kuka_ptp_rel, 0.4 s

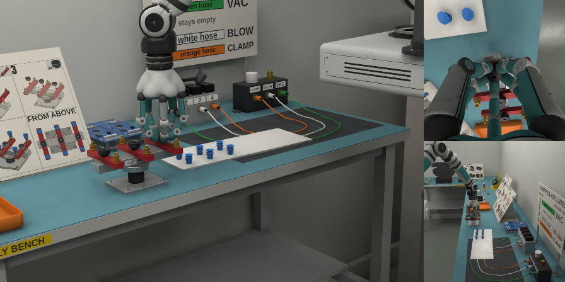R joints -41 44 98 1 38 -69, 477 372 981, 0 1 -100, -35 94 1, 20, tips 0 -18 147, 17 -6 146, 11 14 146, -10 14 146, -17 -5 147. Torso joints 833. Camera -722 1301 1399, 72 -64 -28, -67 -74 -3

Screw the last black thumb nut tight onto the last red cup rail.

PTP_REL {A1 0.02, A2 0.22, A3 -0.18, A4 0.14, A5 0.09, A6 44.90}
GRIP(5.0)
